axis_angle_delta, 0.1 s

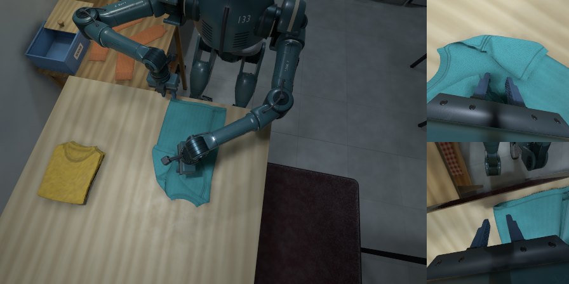R 341 -165 70, -1 7 -100, -9 99 7, 36. L 604 -37 27, 15 -34 -93, -92 -40 0, 34. Base. Camera 774 118 884, -33 -6 -94, -28 96 4

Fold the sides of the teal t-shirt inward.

right position: 0.0 0.0 0.0
left position: 0.0 -0.7 0.3
base: 0.0 0.0 0.0
